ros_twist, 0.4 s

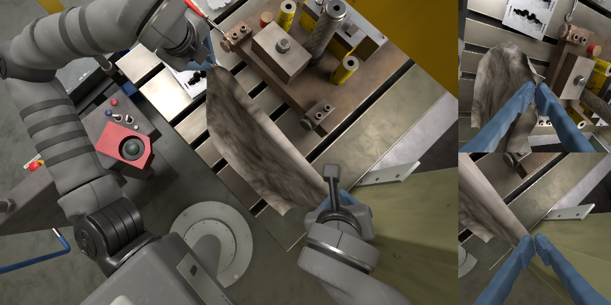R 437 -42 376, 50 -3 -87, 76 -46 46, 1. L 441 385 377, 34 4 -94, 93 13 34, 2. Camera 259 110 947, 13 14 -98, 74 -68 0

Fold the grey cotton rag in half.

right_twist: {linear: {x: 0.000, y: 0.000, z: 0.000}, angular: {x: 0.00, y: 0.00, z: 0.00}}
right_gripper: {position: 0.004}
left_twist: {linear: {x: 0.000, y: 0.000, z: 0.000}, angular: {x: 0.00, y: 0.00, z: 0.00}}
left_gripper: {position: 0.001}
